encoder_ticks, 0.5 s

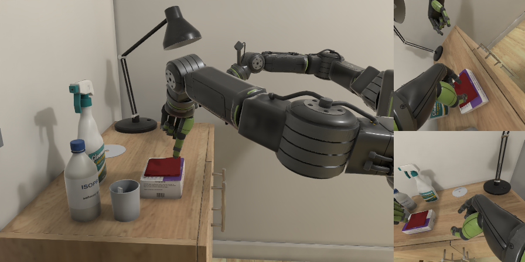R joints 127 81 -121 106 98 -37 61, 528 -323 154, 25 70 -67, 94 -35 -2, 25, tips 15 19 124, 15 75 125, 7 43 74, -10 40 66, -22 40 59. L joints 96 10 -83 61 -76 64 138, 581 -64 111, 22 3 -97, -3 100 2, 17, tips 15 -24 125, 15 -69 125, 6 -43 74, -10 -40 66, -21 -39 60. Torso joints 212. Camera 484 678 405, 6 -95 -32, -100 -7 0
3490,2965,676,3249,3168,1630,2738,25,15,19,124,15,75,125,7,43,74,-10,40,66,-22,40,59,3143,2158,1103,2744,1187,2779,3614,17,15,-24,125,15,-69,125,6,-43,74,-10,-40,66,-21,-39,60,212

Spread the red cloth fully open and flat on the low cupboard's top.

3490,2965,676,3249,3168,1630,2738,25,15,19,124,15,75,125,7,43,74,-10,40,66,-21,40,59,3136,2157,1101,2742,1185,2767,3637,17,15,-24,124,15,-69,125,6,-43,75,-10,-40,66,-21,-39,60,212
